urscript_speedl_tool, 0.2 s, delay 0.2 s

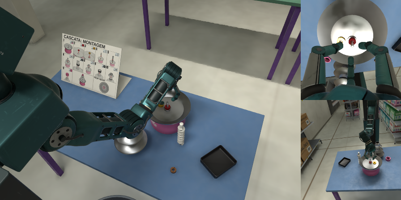R 15 882 773, 0 100 0, 33 0 -94, 46, tips 0 -31 152, 27 16 153, -27 15 153. Camera 1781, -5 75 65, 100 7 0

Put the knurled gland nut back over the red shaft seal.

speedl(in_tool([-0.023, -0.054, -0.001, 0.00, 0.01, -0.68]), a=5)
rq_move(176)
set_thumb([0.000, 0.000, 0.000])
set_index([0.000, 0.000, 0.000])
set_middle([0.000, 0.000, 0.000])
